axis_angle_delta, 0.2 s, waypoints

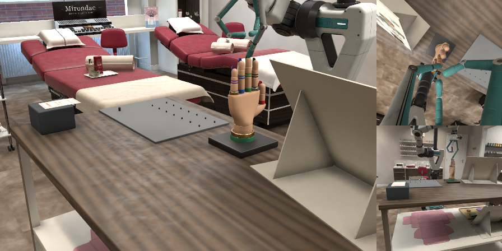R 524 42 1117, 0 1 -100, -6 -100 -1, 9, tips 0 1 199, 13 8 146, -14 8 146. Base. Camera 1302 761 1285, -59 -74 -33, -78 63 -2

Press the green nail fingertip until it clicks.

position: 0.0 -0.1 -0.4; rotation: -0.79 0.61 0.06 0.5; gripper: 1.5; thumb: 0.0 -1.1 0.5; index: 0.0 0.0 0.0; middle: 0.0 0.0 0.0
